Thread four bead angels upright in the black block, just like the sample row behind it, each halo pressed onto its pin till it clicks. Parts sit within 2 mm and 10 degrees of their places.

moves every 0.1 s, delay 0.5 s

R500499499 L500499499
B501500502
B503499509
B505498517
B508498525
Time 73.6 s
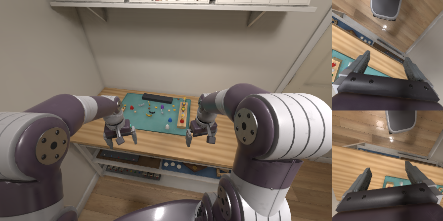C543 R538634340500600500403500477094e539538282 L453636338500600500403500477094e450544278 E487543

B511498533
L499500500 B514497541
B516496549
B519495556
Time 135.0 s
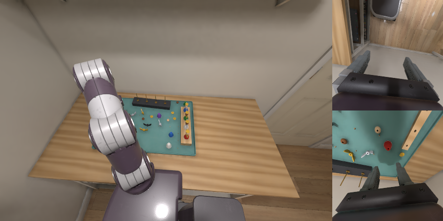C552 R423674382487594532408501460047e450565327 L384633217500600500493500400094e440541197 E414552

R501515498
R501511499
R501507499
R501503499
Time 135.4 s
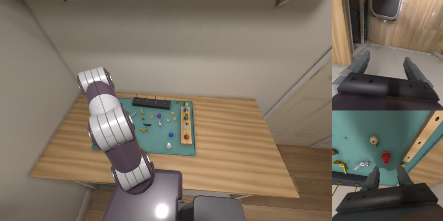C552 R422687381487594531409501459047e447575331 L384633217500600500493500400094e440541196 E414552

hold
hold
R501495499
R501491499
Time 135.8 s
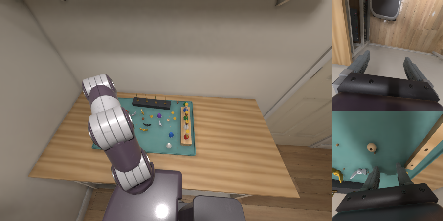C552 R422694381487594531409501459047e447580331 L384633217500600500493500400094e440541197 E414552

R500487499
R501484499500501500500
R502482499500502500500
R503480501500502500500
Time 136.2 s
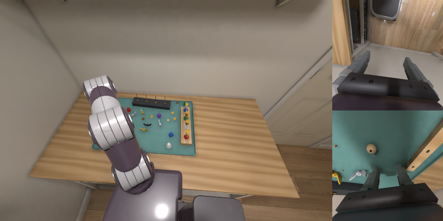C552 R422694381487594531409500459047e447580331 L384633217500600500493500400094e440541197 E414552

R505480508500502500500
R507483515500502500500
R510491521499503500500
R512497525500503500500
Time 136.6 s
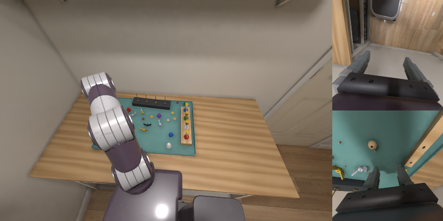C552 R422688381487594531408500460047e448574330 L384633217500600500493500400094e440541197 E414552

R512500525501503500500
R511500523
R509500520500502500500
R508500517
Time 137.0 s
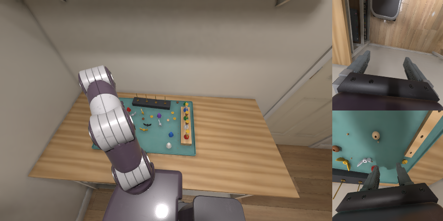C552 R425681386488594532407500463047e450570333 L384633217500600500493500400094e440541197 E414552

R506502513501501500500
R506505509501501500500
R505506505
R502505502
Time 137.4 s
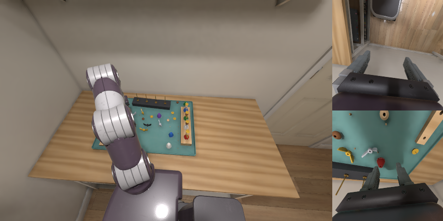C552 R429681397489594532406500467047e452574338 L384633217500600500493500400094e440541196 E414552

R501503499
hold
hold
hold
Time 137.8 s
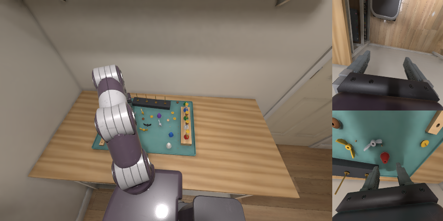C552 R432684402490594532405500469047e453577341 L384633217500600500493500400094e440541196 E414552

hold
R501501500
R501503500
R501503500
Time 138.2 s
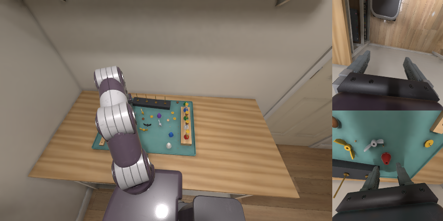C552 R432685403490594532405500469047e453578341 L384633217500600500493500400094e440541196 E414552

R500503500
R500504500
R501505499
R501505499
R501504499
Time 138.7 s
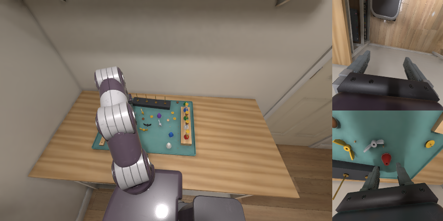C552 R432686403490594532405500469047e453579342 L384633217500600500493500400094e440541196 E414552

R501504499
R500504499
R500504499
R501504499
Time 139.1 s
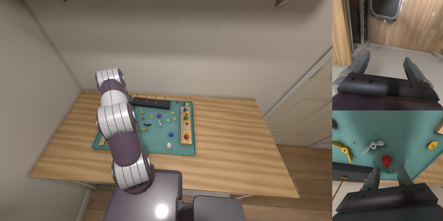C552 R432689403490594532405500469047e453581343 L384633217500600500493500400094e440541196 E414552

R501504500
R501504500
R501504499
R501504499
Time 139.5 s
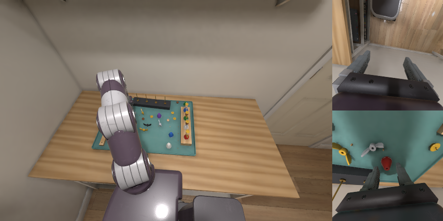C552 R432692403490594532405500469047e452583343 L384633217500600500493500400094e440541196 E414552

R501504499
R501503499
R501502499
hold
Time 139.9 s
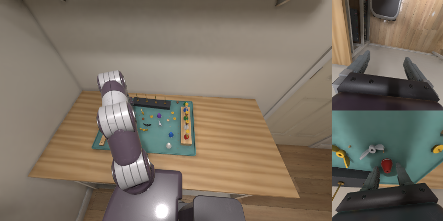C552 R432694403490594532405500469047e452585344 L384633217500600500493500400094e440541196 E414552

hold
R500499499500500500497
hold
R501499499500500500497
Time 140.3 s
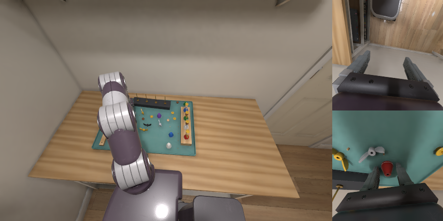C552 R432696403490594532405500469047e452586345 L384633217500600500493500400094e440541196 E414552

hold
R501499499500500500497
hold
R501499499500500500497
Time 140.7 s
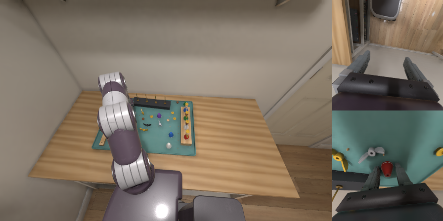C552 R432696403490594532405500469044e452586345 L384633217500600500493500400094e440541196 E414552

hold
R501498499501500500497
hold
R500499499500500500497
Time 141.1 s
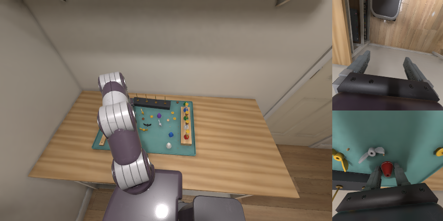C552 R432696403490594532405500469038e452586345 L384633217500600500493500400094e440541196 E414552

hold
R500499499500500500497
hold
hold
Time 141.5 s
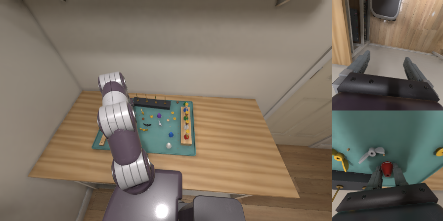C552 R432696403490594533405501469032e452586345 L384633217500600500493500400094e440541196 E414552

hold
R501494499
R502489499
R501486499
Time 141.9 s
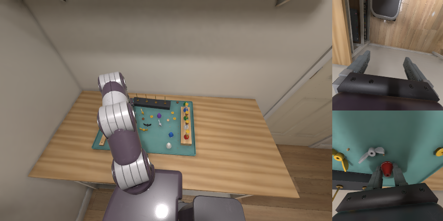C552 R432696403490594532405501469031e452586345 L384633217500600500493500400094e440541196 E414552

R501484499
R500480500
R500477499
R501473499500501500500
R502470500500502500500
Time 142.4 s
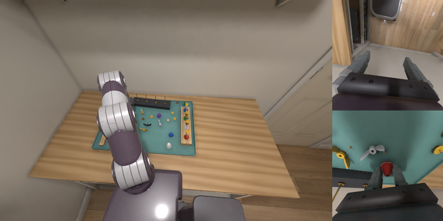C552 R432692403490594532405500469031e452583344 L384633217500600500493500400094e440541196 E414552

R504467500500503500500
R507465501500505500500
R515466501499507500500
R522468503500508500500
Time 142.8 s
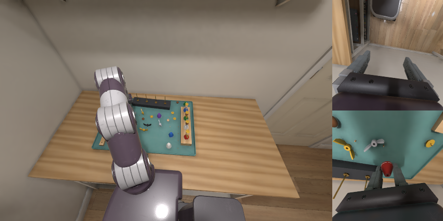C552 R432683403490594533405500469031e453576340 L384633217500600500493500400094e440541196 E414552

R530477504500509500500
R536486505500509500500
R539492506500510500500
R540496506500510500500
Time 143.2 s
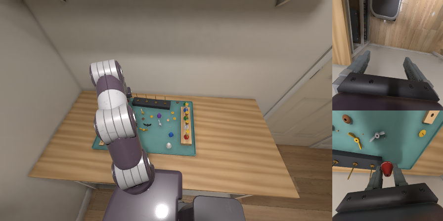C552 R435668404492594533403500476031e456567336 L384633217500600500493500400094e440541196 E414552

R540498506500510500500
R540498505500509500500
R540498505500509499500
R539499506500508499500
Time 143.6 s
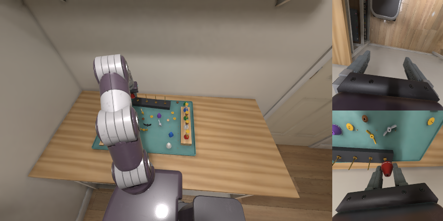C552 R450661406496594534401500490031e463563334 L384633217500600500493500400094e440541196 E414552

R538499506500507500500
R538499505500506500500
R536499505501504499500
R533500505501502499500
